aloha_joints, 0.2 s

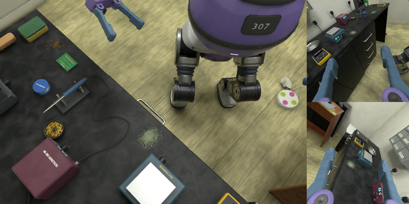R joints -32 31 77 131 -59 85 -65, 268 -429 277, 73 62 -29, 68 -61 41, 100. L joints 29 29 -20 111 -84 78 -47, 444 86 194, 0 -92 -38, -100 1 -3, 100. Torso joints 165. Camera 723 -368 820, -40 2 -92, 1 100 1
[0.504, 0.511, -0.344, 1.933, -1.471, 1.370, -0.819, 1.00, -0.560, 0.544, 1.336, 2.285, -1.032, 1.480, -1.141, 1.00, 0.165]

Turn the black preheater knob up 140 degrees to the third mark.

[0.504, 0.511, -0.344, 1.933, -1.471, 1.370, -0.819, 1.00, -0.560, 0.544, 1.336, 2.285, -1.032, 1.480, -1.141, 0.60, 0.165]
